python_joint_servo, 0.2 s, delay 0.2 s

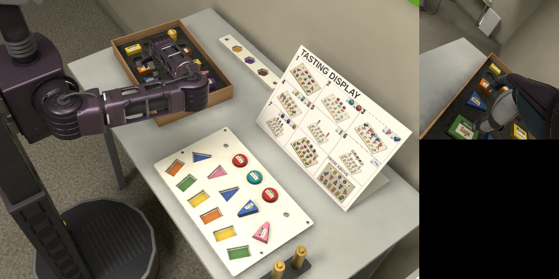R joints 85 19 -100 102 82 -43 2, 424 115 91, 0 -1 -100, 12 99 -1, 64, tips 13 1 104, 20 78 105, 6 77 105, -8 34 55, -18 33 50. Torso joints 703. Base. Camera -32 -921 1119, 35 52 -78, 83 -55 0
arm.servo_j([1.492, 0.324, -1.741, 1.781, 1.433, -0.758, 0.037])
arm.gripper.move(0.064)
arm.move_thumb(0.013, 0.001, 0.104)
arm.move_index(0.020, 0.078, 0.105)
arm.move_middle(0.006, 0.077, 0.105)
arm.move_ring(-0.008, 0.034, 0.055)
arm.move_little(-0.018, 0.033, 0.050)
torso.move(0.703)
base.move(0.000, 0.000, 0.000)

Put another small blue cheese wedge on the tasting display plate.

arm.servo_j([1.457, 0.258, -1.756, 1.704, 1.434, -0.732, -0.007])
